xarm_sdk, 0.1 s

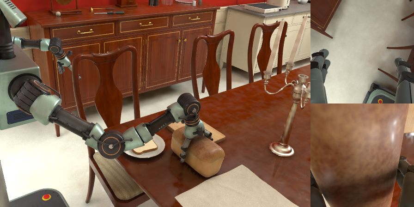R 621 -541 826, 31 -4 -95, 95 0 31, 124, tips 0 -86 139, 12 55 147, -12 56 147. L 480 480 811, 38 20 -90, 40 -92 -4, 126, tips 0 75 145, 12 -74 147, -12 -74 147. Camera -162 -1260 1584, 53 70 -47, 81 -58 5
right.set_servo_cartesian([620.9, -541.0, 826.0, 161.8, 2.3, 89.1])
right.set_gripper_position(834)
right.move_thumb(0.0, -85.6, 139.1)
right.move_index(11.5, 54.7, 146.9)
right.move_middle(-11.5, 55.7, 147.0)
left.set_servo_cartesian([479.6, 479.7, 811.2, -177.5, -25.5, 22.3])
left.set_gripper_position(850)
left.move_thumb(0.0, 75.1, 145.5)
left.move_index(11.5, -74.1, 146.5)
left.move_middle(-11.5, -74.1, 146.5)

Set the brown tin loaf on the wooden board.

right.set_servo_cartesian([620.8, -541.0, 825.9, 161.8, 2.3, 89.1])
right.set_gripper_position(785)
right.move_thumb(0.0, -74.6, 144.6)
right.move_index(11.5, 53.3, 146.8)
right.move_middle(-11.5, 54.7, 147.0)
